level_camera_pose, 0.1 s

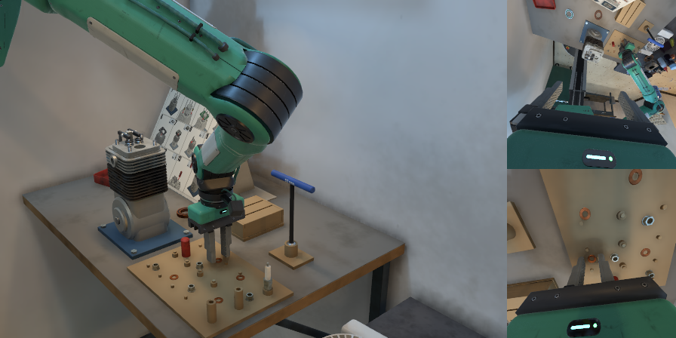R -81 591 990, 0 100 -1, -78 0 -63, 26. L -169 51 1316, -28 83 -48, 79 -9 -61, 110. Base. Camera 610, 0 38 93, 100 1 0
R480648498500600499422500437026 L458513579472583452579491439110 B500500500

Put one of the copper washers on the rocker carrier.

R480650498500600500422500437026
